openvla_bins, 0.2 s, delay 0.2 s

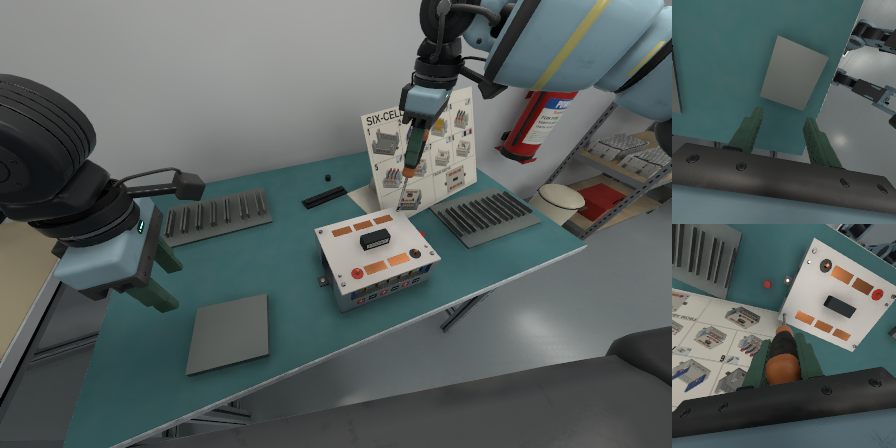R 155 -138 440, 1 69 73, -52 62 -58, 29. L -232 82 312, 0 69 72, 35 68 -64, 52. Base. Head -9 47. Camera 477, 0 -68 -73

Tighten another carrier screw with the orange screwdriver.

127 128 128 127 187 193 0 128 128 128 128 128 128 121 128 128 128 128 128
